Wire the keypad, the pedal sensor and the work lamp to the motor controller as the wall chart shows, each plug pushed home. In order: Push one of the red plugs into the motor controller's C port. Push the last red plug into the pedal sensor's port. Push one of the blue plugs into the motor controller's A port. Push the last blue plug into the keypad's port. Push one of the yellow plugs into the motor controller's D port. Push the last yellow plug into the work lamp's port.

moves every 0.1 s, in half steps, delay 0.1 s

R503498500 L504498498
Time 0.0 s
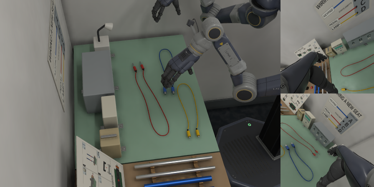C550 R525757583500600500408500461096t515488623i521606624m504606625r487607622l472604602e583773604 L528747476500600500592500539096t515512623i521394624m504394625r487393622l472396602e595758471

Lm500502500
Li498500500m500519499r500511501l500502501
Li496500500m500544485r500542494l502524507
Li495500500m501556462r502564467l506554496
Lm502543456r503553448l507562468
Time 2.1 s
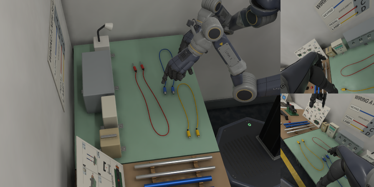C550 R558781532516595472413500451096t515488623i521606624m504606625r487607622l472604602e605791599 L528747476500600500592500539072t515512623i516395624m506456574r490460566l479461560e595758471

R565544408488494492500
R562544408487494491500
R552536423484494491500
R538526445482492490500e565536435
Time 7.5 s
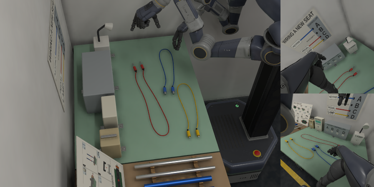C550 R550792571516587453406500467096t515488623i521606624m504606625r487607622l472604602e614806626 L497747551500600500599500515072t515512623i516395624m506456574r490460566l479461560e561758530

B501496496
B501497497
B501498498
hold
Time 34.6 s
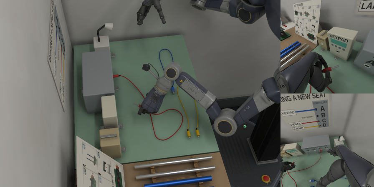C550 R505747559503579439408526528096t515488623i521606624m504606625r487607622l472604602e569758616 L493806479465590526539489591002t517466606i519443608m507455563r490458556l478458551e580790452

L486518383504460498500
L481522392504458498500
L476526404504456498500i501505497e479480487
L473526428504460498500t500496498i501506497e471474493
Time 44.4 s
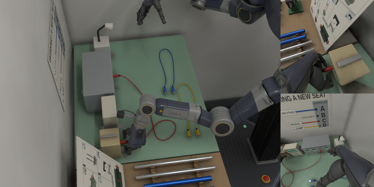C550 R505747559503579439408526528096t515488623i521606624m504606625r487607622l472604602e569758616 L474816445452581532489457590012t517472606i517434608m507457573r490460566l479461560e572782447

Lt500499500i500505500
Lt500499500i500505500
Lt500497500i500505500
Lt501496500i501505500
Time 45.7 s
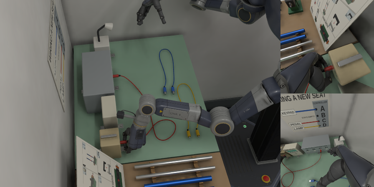C550 R505747559503579439408526528096t515488623i521606624m504606625r487607622l472604602e569758616 L474816445452581533489457590000t518465605i519444607m507457569r490460562l479461556e572782447

Lt501492496i502510495m500500497r500500497l500500498
L500498500t501492496i502510495m500500497l500500498
L496498499m500500497r500499497l500499498
L493498499t500491496i502511494m500500497l500499498
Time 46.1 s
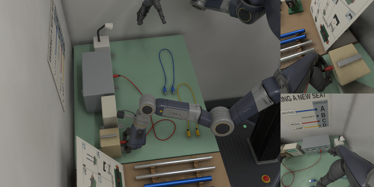C550 R505747559503579439408526528096t515488623i521606624m504606625r487607622l472604602e569758616 L474816445452581532489457590001t518466606i519443608m507456566r490460559l479460554e572782447

L490496499t501489495i503513493m500499498
L487496499t502487493i503515491r500499499l500499499
L484496500t503485492i504516490m500499499l500499499
L484496500t503483491i504518489r499499499
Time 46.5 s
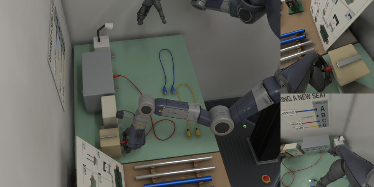C550 R506747559503579439408526528096t515488623i521606624m504606625r487607622l472604602e569758616 L474816445452582532488457590001t516465605i518443608m507456563r490459557l479459552e571780448

Lt503482490i504519488r499499499l500499499
hold
Lr500499499
hold
L493494499
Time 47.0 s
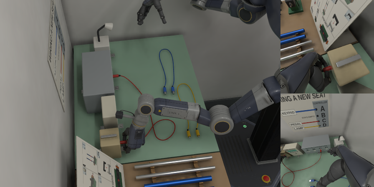C550 R506747559503579439408526528096t515488623i521606624m504606625r487607622l472604602e569758616 L473816445452582532488457590000t515464604i518443608m507455563r490457556l478458551e571780448

L500494500
L504494501t504485492i504517489m500500501r500500501l500501501
L506494502t502494498i501506495m500501505r500501504l501502502
L506494502t501504502i499494499m500502508r500502509l501501505
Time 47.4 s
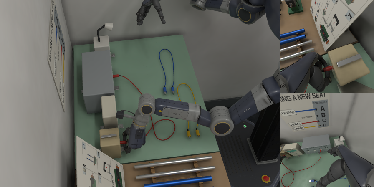C550 R505747559504579439408526528096t515488623i521606624m504606625r487607622l472604602e568758616 L474816445452581532488457590001t517465605i518443608m507455563r490457556l478458551e572781448

L504496501t500509502i499489500m500500506r500501506l501502505
L508484494t500510502i499489500m499500506
L515462484m499500505r500500503l500500502
L529444480t500503500i500498500l500500502e503500479
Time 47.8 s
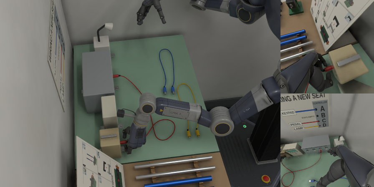C550 R505747560503579439408526528096t515488623i521606624m504606625r487607622l472604602e569758616 L475812444451581532489457590016t517474607i517431608m506457572r490459564l479461557e572782447

L546434484t500500499i500501500m500500502
L559432491r500501501l500501502
L565434496
L561444498
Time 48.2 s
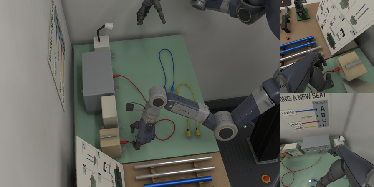C550 R505747559504579439408526528096t515488623i521606624m504606625r487607622l472604602e569758616 L485799442451581532489457590015t517474606i517432608m506457574r490460566l478461559e575784444

L547458499
L530474500
L514488499
hold
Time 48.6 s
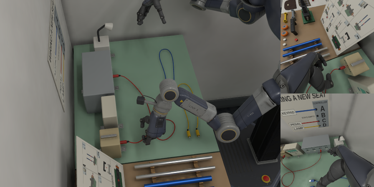C550 R505747559503579439408526528096t515488623i521606624m504606625r487607622l472604602e569758616 L494791442451581532489457590015t517474606i517432608m506457574r490460566l478461559e577786442

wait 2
Rm500499500
Ri498500500m500485500r500492501l500499501
Ri496500500m500453485r500462496l502480507
Ri495500500m501444465r502437471l505448499
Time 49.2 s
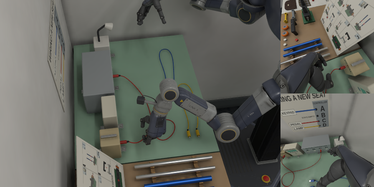C550 R505747559503579439408526528096t515488623i521606624m504603625r487605622l472604602e569758616 L494791442452581532489457590015t517474606i517432608m506457574r490460566l478461559e577786442

Rm502457453r502445450l507437472
Ri498500500m502481463r502472451l505457452
Rr501495472
Rl500500481
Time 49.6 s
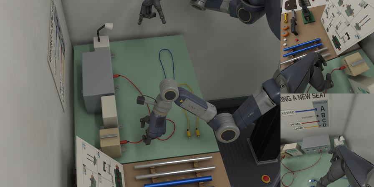C550 R505747559503579439408526528072t515488623i516604624m506545580r490540577l479539580e569758616 L494791442452581532489457590015t517474606i517432608m506457574r490460566l478461559e577786442

Rr500501497
R508516491499496504500t500508501i500492501r500500498l501500498
R517546475498490509500t500512501i500489501
R525576463497486513500t500513501i500488501
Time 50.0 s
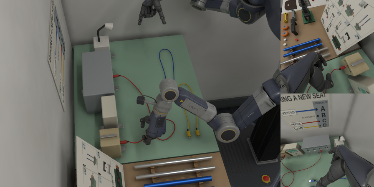C550 R506750558503579439406524526065t515492624i516601625m506543575r490541567l479539561e571764615 L494791442452581532489457590015t517474606i517432608m506457574r490460566l478461559e577786442

R529596459498484514500t500513500i500487500e557594481
R530608460497484513500t500513500i500486500e569596473
R529614461497486513500t500513500i500487500e578598460
R527616463498486511500t500513500i500487500
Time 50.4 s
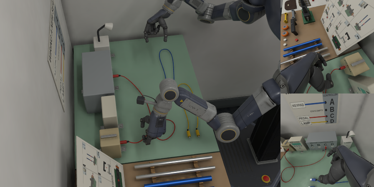C550 R512772549503578437402515514040t515508624i516584625m506543575r490540566l479539560e586785609 L494791442452581532489457590015t517474606i517432608m506457574r490460566l478461559e577786442

R527614463496486510500t500511500i500488500
R526614462495484512500t500509500i500495500
R525612463495484512500t500507500i500496500e591562415
R524596467495484512500t500502500i499497500e577544419
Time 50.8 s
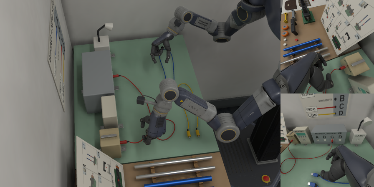C550 R516795542503576435400507504022t515520624i516572625m506543575r490540566l479539560e601800596 L494791442452581532489457590015t517474606i517432608m506457574r490460566l478461559e577786442

R520574475496486510500t500499500i499500500e555530429
R512546484499490507500t500507498i500491498m500500498r500500499l500500499
R505518494t500502500i500499500m500501500r501500500
Rt501507499i501493499m500500499r500500499
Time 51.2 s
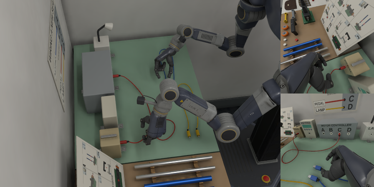C550 R520811536504575434400500493018t515523624i515570625m506543574r490540566l479539560e614807581 L494791442452581533489457590015t517474606i517432608m506457574r490460566l478461559e577786442

R503500500500500500500t500497501i500503501m500500501r500500501
Rt500498501
R503498500
Rt500499500
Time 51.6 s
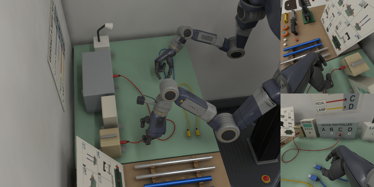C550 R520812536504575434400500493015t515525624i516568625m506543574r490540566l479539559e615807580 L494791442452581532489457590015t517474606i517432608m506457574r490460566l478461559e577785442

hold
R501498501
Rr500500499
hold
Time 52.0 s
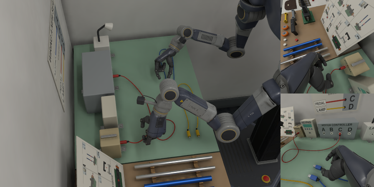C550 R520812536504575434400500493017t515524624i515569625m506543574r490540566l479539559e615807580 L494791442452581533489457590015t517474606i517432608m506457574r490460566l478461559e577785442

hold
R504514477
R504530456
R504536453500502500500
R505534464
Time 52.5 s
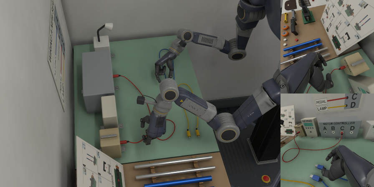C550 R520815531505575434400500493017t515525624i515569625m506543574r490540566l479539559e616808576 L494791442452581532489457590015t517474606i517432608m506457574r490460566l478461559e577786442

R503532481
R502528494
R503518500
R501508501
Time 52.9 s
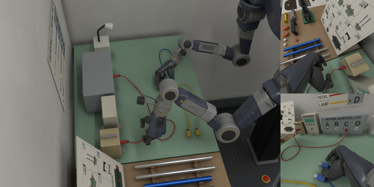C550 R520823526504575433400500494017t515525624i515569625m506543574r490540566l479539559e619809566 L494791442452581533489457590015t517474606i517432608m506457574r490460566l478461559e577785442

hold
hold
Rt499500500
Rt499505500i499495500
hold
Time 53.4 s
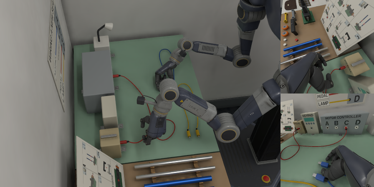C550 R520824526504575434400500494017t516524624i515569625m506543574r490540566l479539559e619809566 L494791442452581533489457590015t517474606i517432608m506457574r490460566l478461559e577785442

Ri500495500
Rt500504500i501494500
Rt500504500i501494500
Ri500494500
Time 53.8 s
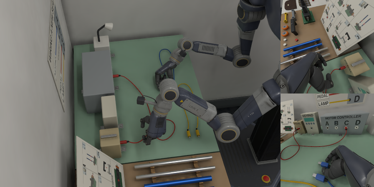C550 R520824526504575434400500494010t516529624i515564626m506543574r490540566l479539559e619809566 L494791442452581533489457590015t517474606i517432608m506457574r490460566l478461559e577785442

Rt499504500i500494500
Rt499504500i500494500
Rt499501499i500497499
Rt500506498i501493497m500500499
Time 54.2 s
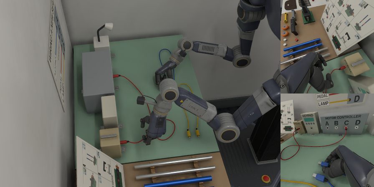C550 R520823526504575433400500494004t516532625i516558626m506543574r490540566l479539559e619809566 L494791442452581533489457590015t517474606i517432608m506457574r490460566l478461559e577785442

Rt500512496i502488495m500500497r500500497l500501498
Rt500511497i502490497l501500497
R500484500t500510497i501492497m500500497r500500497l501501497
R499456499t500507498i501495498m500500497r500500497l501501498e478494564
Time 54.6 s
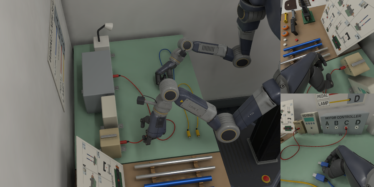C550 R520824526504575434400500494003t516532624i516557625m506543572r490540564l479539557e619809566 L494791442452581533489457590015t517474606i517432608m506457574r490460566l478461559e577785442

R494438498499508492500m500500497r500500497l500500498
R488440495500522476500m500500497l500500498
R481446491498532466500t501507498i501492498m500500497r500500497l500500498
R475456489493538462500t501509498i501491497m500500497l500501498
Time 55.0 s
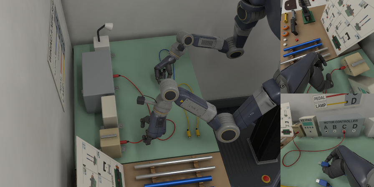C550 R518811526506574433401512505003t516533624i516558625m506544568r490540560l479540554e605805586 L494791442452581532489457590015t517474606i517432608m506457574r490460566l478461559e577786442

R471466488492540461500t501510497i502489496m500500497r500501498l500501498
R469474486491540462500t501512497i502488496m500500497r500501498
R467480486488538462500t501513496i502487496l500501498
R465486485485538463500t502514495i502487495m500501498r500501498
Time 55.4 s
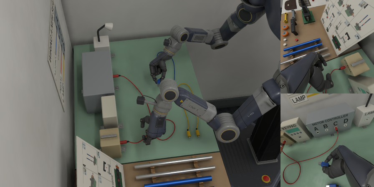C550 R512805523506569428412537528002t516533624i516557625m507544565r490541558l478541552e590799590 L494791442452581532489457590015t517474606i517432608m506457574r490460566l478461559e577786442

R462490485481538464500i502486495l500501499e443472492
R459496485479538466500t502513496r499501499e454478489
R459502485477538469500r499502499e462484482
R458506484474538469500
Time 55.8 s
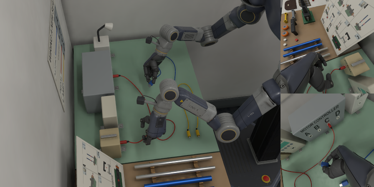C550 R504802519502557418437564543003t516533624i516557626m507545563r490542556l478542551e577793588 L494791442452581532489457590015t517474606i517432608m506457574r490460566l478461559e577785442

R458510484471538472500
R458514484470538473500
R458516484469538475500
R458518484468538479500
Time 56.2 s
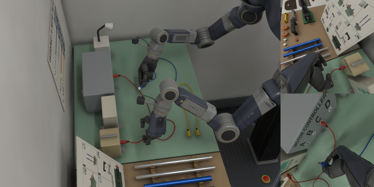C550 R493804515487540409467585541003t516533624i516557625m507545563r490543556l478542551e573793583 L494791442452581532489457590015t517474606i517432608m506457574r490460566l478461559e577786442

R461520487465538482500
R462522488464538484500t501514496i503485495
R464522489464536487500
R468520491467534489500
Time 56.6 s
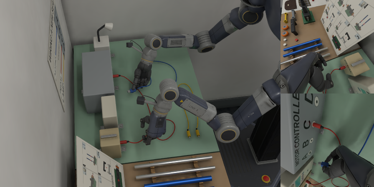C550 R482808511462516409492598520003t516533624i516557626m507545563r490543556l478542551e575796576 L494791442452581532489457590015t517474606i517432608m506457574r490460566l478461559e577786442

R473516492473528495500
R477516493479520497500
R483512495486514498500t500511497i500489496
Rt500509498i500490497
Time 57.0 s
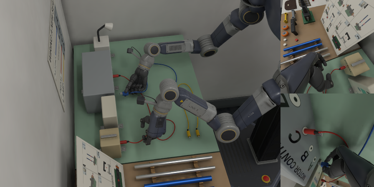C550 R475811509447501415499600502003t516533624i517557626m507545563r490543556l478542551e576797573 L494791442452581533489457590015t517474606i517432608m506457574r490460566l478461559e577786442

Rt500507498i500492497r500500501
Rm500500501l501499501
Rt501508498
R500500500500500497500m500500502r500499501l501499501
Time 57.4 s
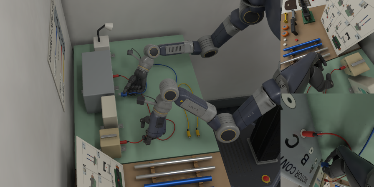C550 R474812509444500417500600500003t515532624i516557626m507545564r490543557l478541551e577798573 L494791442452581533489457590015t517474606i517432608m506457574r490460566l478461559e577786442

R499500499498500493500
R496500499498500490500e481486507
R496502499498500490500
R494502500498500490500
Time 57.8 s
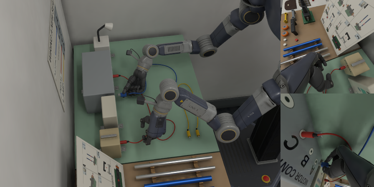C550 R473813509445501417504600499003t515533624i516557626m507545565r490542557l479541552e575796573 L494791442452581533489457590015t517474606i517432608m506457574r490460566l478461559e577786442

R496502499498500490500
R496500499499500492500
hold
hold
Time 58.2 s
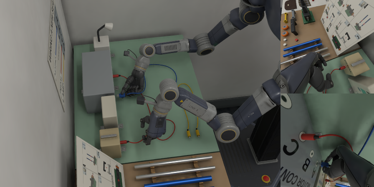C550 R472813509445504417511599498003t515533624i516557626m507545565r490542557l479541552e571794573 L494791442452581533489457590015t517474606i517432608m506457574r490460566l478461559e577786442

hold
R499500501497502503500
R496502504495502503500
R495502503496500502500
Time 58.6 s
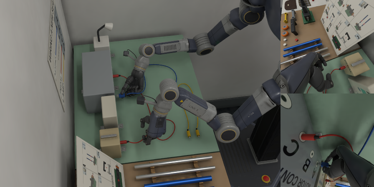C550 R471814509444503417511599496003t515533624i516557626m507545565r490542557l479541552e572794573 L494791442452581533489457590015t517474606i517432608m506457574r490460566l478461559e577786442

R494498500
R496498499
R496498499
R494498498t502509498i502491497l500500501
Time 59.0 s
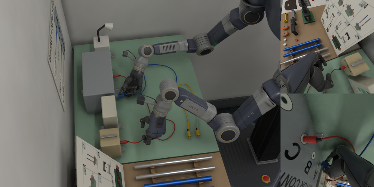C550 R470814509444502417511599495003t514533624i516557626m507545565r490542557l479541552e571794573 L494791442452581533489457590015t517474606i517432608m506457574r490460566l478461559e577786442

R493498499t502510498i502489497m500500499l500501500
Rt503511497i502488496r500501499
Rt503512497i502487496m500500498l500501499
Rt503513496i502487495
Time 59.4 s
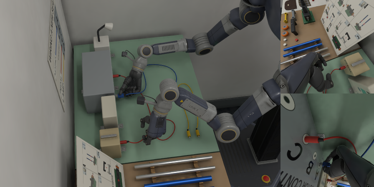C550 R469814509444502417511599495000t513535624i517555625m507545564r490542557l478541552e570793572 L494791442452581533489457590015t517474606i517432608m506457574r490460566l478461559e577786442

Rt503514496i502486495
Rr500500499
R501498499
Rt503509497i502490496
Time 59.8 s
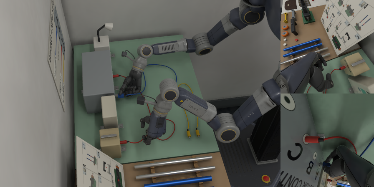C550 R469814509444502417510599495000t513535624i516555626m507545563r490543556l478542551e570793572 L494791442452581533489457590015t517474606i517432608m506457574r490460566l478461559e577786442

Rt503508498i502491497
Rt503510497i502490496
Rt503507498i501494498
Rt503508498i501493498m500500501r500500501
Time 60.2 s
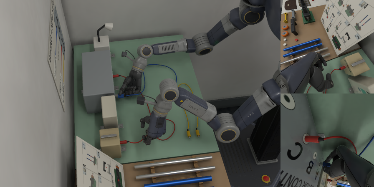C550 R469814509444502417510599495000t513534624i517555626m507545563r490543556l478542551e570793572 L494791442452581533489457590015t517474606i517432608m506457574r490460566l478461559e577786442

Rt503507498l501499501
hold
Rm500500501r500500501
hold
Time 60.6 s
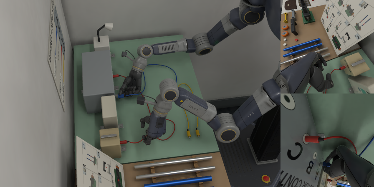C550 R469814509444502417510599495000t513535624i517556626m507545564r490543557l479541552e570793572 L494791442452581533489457590015t517474606i517432608m506457574r490460566l478461559e577786442

R504498501
R517498502
R523498501
R514498502
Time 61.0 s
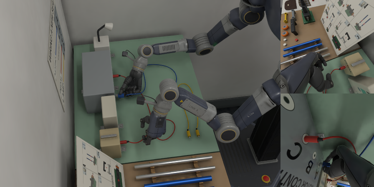C550 R470814509444502417510599495002t514534624i517556626m507545565r490543558l479541552e571794573 L494791442452581533489457590015t517474606i517432608m506457574r490460566l478461559e577786442

hold
hold
hold
R503498500
R503498500500498500500
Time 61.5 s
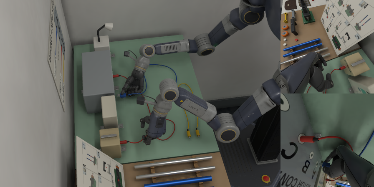C550 R472814509444502417510599495003t514533625i517557627m507545565r490543558l479541552e572795573 L494791442452581533489457590015t517474606i517432608m506457574r490460566l478461559e577786442

R499498499500494497500
R494498500501490496500
R494496500501488496500
R496496499500492497500
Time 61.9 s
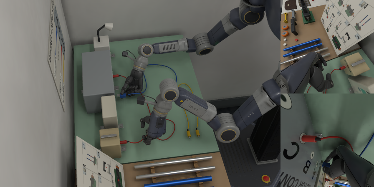C550 R471814509448503415512599496003t514533625i517557627m507545565r490543558l479541552e570793573 L494791442452581533489457590015t517474606i517432608m506457574r490460566l478461559e577786442

R499496499500496500500
hold
hold
R500498500
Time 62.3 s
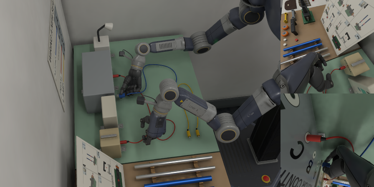C550 R471813509452504413514599497003t514533625i517557627m507545565r490543558l479541552e567791573 L494791442452581533489457590015t517474606i517432608m506457574r490460566l478461559e577786442

R496496499503500500500
R496496499
R497498497
R496500499
